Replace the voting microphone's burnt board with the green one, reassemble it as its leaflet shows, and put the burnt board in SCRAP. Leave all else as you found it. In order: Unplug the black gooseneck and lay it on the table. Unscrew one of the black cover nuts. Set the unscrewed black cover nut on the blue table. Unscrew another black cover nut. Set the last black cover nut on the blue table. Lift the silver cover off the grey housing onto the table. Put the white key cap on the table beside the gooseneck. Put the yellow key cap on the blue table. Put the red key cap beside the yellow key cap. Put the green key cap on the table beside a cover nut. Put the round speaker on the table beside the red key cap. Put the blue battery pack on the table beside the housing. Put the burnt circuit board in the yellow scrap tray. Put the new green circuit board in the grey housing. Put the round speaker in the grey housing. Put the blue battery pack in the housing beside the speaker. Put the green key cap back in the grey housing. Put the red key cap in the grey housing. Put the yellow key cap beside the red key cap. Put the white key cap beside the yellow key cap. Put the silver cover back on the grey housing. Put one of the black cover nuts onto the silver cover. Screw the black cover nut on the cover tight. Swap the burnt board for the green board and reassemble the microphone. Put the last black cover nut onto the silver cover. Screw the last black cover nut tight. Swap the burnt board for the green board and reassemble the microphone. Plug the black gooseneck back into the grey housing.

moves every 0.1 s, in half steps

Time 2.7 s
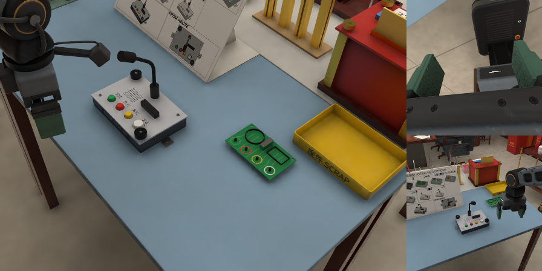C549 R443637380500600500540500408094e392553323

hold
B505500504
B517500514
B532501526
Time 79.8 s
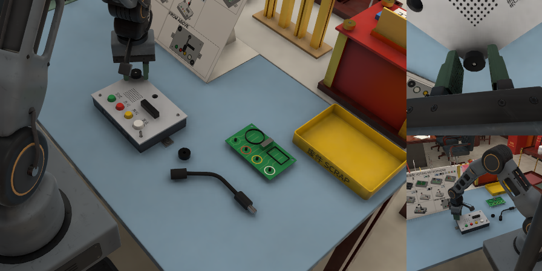C549 R469685459500600500401500488031e451574404

hold
hold
hold
R500500500500492500500
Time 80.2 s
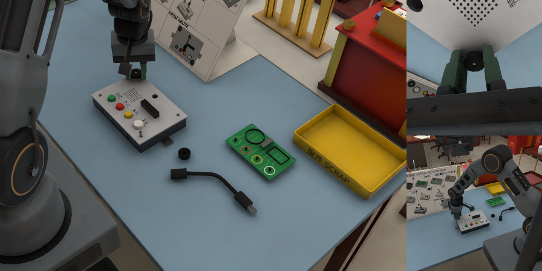C549 R469685459500600500401500487025e451574404

R500500500500454500500
R500500500500412500500
R500500500500394500500
R500500500501392498500
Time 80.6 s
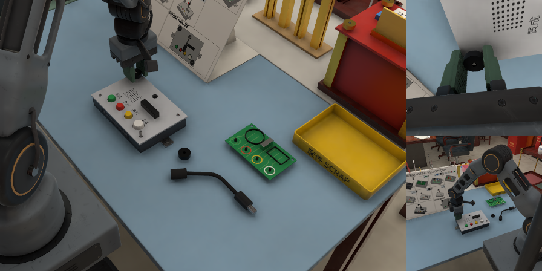C549 R469685459500600500422500437025e451574404

R500500500501390498500
R500500500501390498500
R500500500501392498500
R500500500501392498500
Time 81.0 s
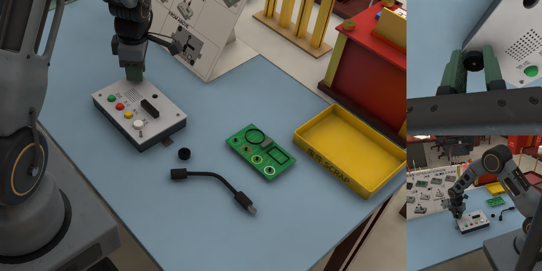C549 R469685459499600500505500400025e451574404

R500500500501392498500
R500500500501390498500
R500500500501390498500
R501500498501392498500
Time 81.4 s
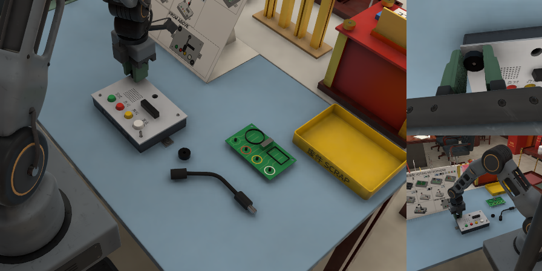C549 R469685460500600500577500436025e451574404

R501500498501392498500
R501500498500392500500
R501500498500392500500
R501500498501392498500
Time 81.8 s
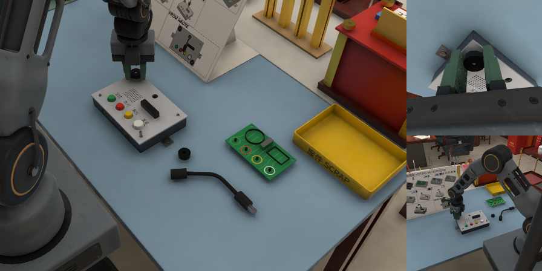C549 R469685460500600500600500504025e451574404

R501500498500390500500
R501500498500390500500
R501500498501392498500
R501500498501392498500
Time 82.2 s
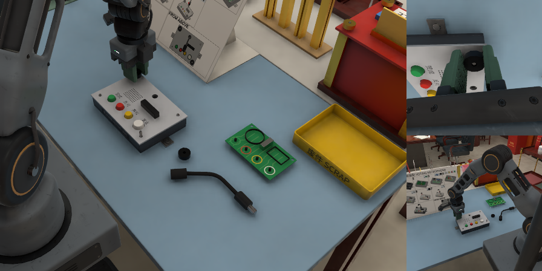C549 R469685460500600500564500576025e451574404

R501500498501390498500
R501500498501390498500
R501500498503392499500
R501502498502392501500
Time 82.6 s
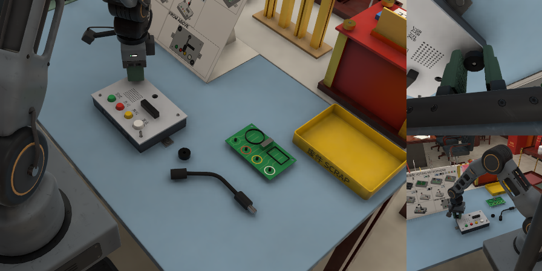C549 R469685459500600500477500597025e451574404

R500502500500390500500
R500502500501398498500
R500502500502438501500
R500502500500478500500
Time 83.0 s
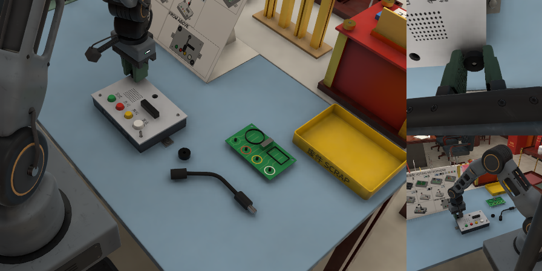C549 R469685459500600500426500568025e451574404

hold
hold
R500502500500502500514
R500502500500502500511
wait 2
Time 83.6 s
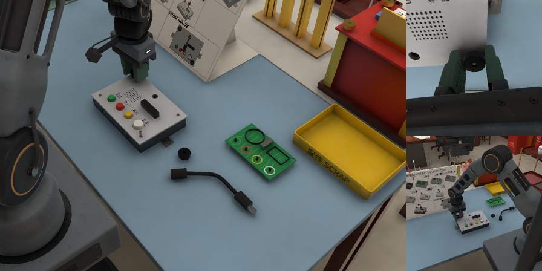C549 R469685459500600500426500567033e451574404

hold
hold
R500498500500508500500
R502498501500546500500
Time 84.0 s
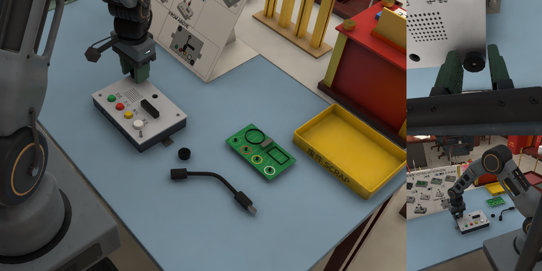C549 R469685459500600500431500573036e451574404

R502500501500586500500
R501500498500604500500
R500500500500608500500
R500500500500610500500
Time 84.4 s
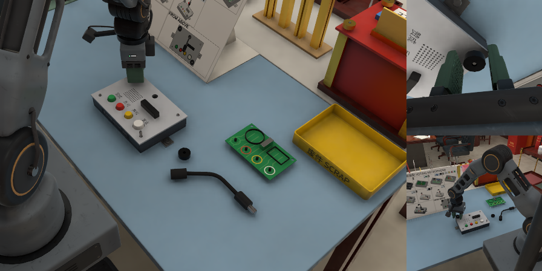C549 R469685459500600500503500600036e451574404

R500500500500610500500
R500500500500608500500
R500500500500608500500
R500500500500608500500
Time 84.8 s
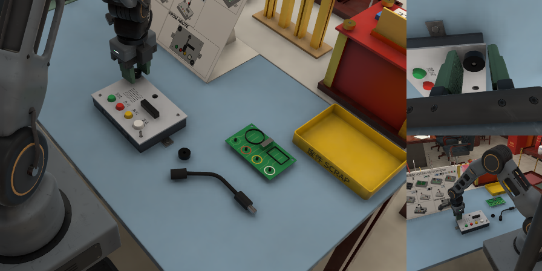C549 R469685459500600500576500565036e451574404

R500500500502608501500
R500500500501608503500
R500500500499610502500
R500500500500610500500
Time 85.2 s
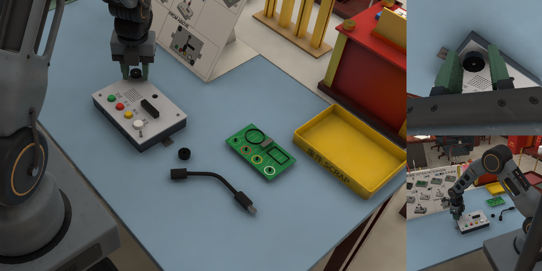C549 R469685460500600500599500487036e451574404

R500500500500608500500
R501498498499608502500
R501500498499608502500
R500500500500608500500
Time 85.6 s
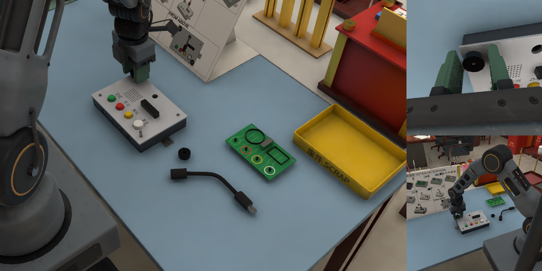C549 R469685459500600500558500418036e451574404

R500500500500608500500
R500500500500608500500
R500500500500602500500
R500500500500564500500
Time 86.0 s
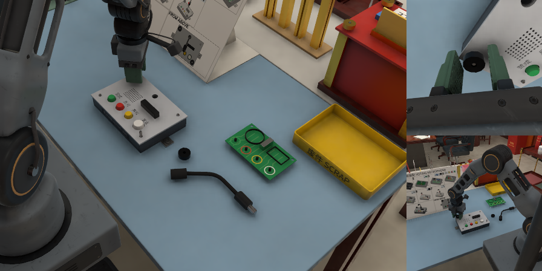C549 R469685459500600500485500401036e451574404

hold
hold
R500500500500500500464
hold
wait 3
